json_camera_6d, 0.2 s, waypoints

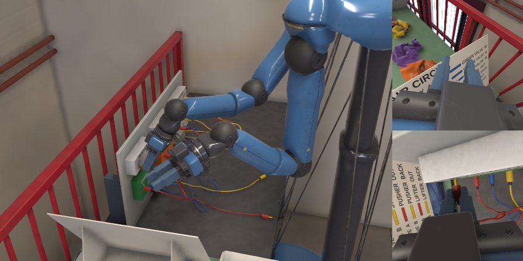R -162 118 1500, -44 81 38, 27 -28 92, 12. L -108 133 1163, -82 54 -18, -47 -46 76, 28. Base. Camera 1157, -3 -85 -53
{"right": {"position": [-0.162, 0.118, 1.500], "rotation": [-0.857, -0.508, 0.093, 0.267, -0.283, 0.921], "gripper": 0.012}, "left": {"position": [-0.108, 0.133, 1.163], "rotation": [-0.329, -0.705, -0.628, -0.466, -0.458, 0.757], "gripper": 0.028}, "base": [0.000, 0.000, 0.000]}

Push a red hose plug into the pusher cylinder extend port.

{"right": {"position": [-0.180, 0.115, 1.505], "rotation": [-0.855, -0.510, 0.094, 0.270, -0.283, 0.920], "gripper": 0.000}, "left": {"position": [-0.109, 0.132, 1.163], "rotation": [-0.329, -0.705, -0.628, -0.466, -0.457, 0.758], "gripper": 0.028}, "base": [0.001, 0.000, 0.000]}
